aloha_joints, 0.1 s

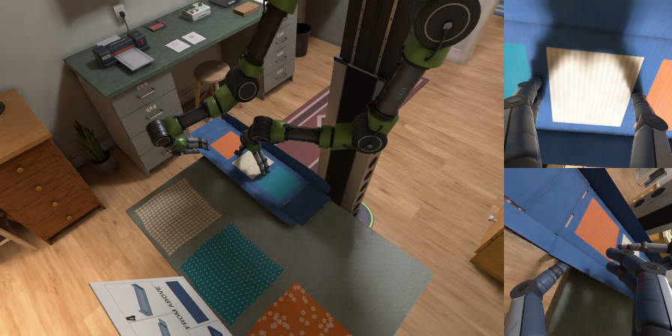R joints 17 24 57 -20 -97 -158, 438 -370 41, -75 21 -63, -37 65 66, 52, tips 0 -35 145, 12 34 147, -12 34 147. L joints -54 4 87 25 -59 139, 320 -181 16, 0 0 -100, 2 -100 0, 126, tips 0 76 146, 12 -75 146, -12 -75 146. Torso joints 718. Base. Camera 823 463 950, -39 -51 -77, -74 67 -7
[-0.949, 0.077, 1.515, 0.432, -1.034, 2.426, 1.00, 0.000, 0.076, 0.146, 0.012, -0.075, 0.146, -0.012, -0.075, 0.146, 0.293, 0.425, 1.001, -0.351, -1.686, -2.763, 0.42, 0.000, -0.035, 0.145, 0.012, 0.034, 0.147, -0.012, 0.034, 0.147, 0.718, 0.000, 0.000, 0.000]

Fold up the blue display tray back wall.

[-0.946, 0.077, 1.476, 0.448, -1.001, 2.403, 0.94, 0.000, 0.074, 0.146, 0.012, -0.065, 0.150, -0.012, -0.065, 0.150, 0.299, 0.368, 1.128, -0.350, -1.715, -2.780, 0.42, 0.000, -0.036, 0.145, 0.012, 0.033, 0.146, -0.012, 0.033, 0.146, 0.717, 0.000, 0.000, 0.000]
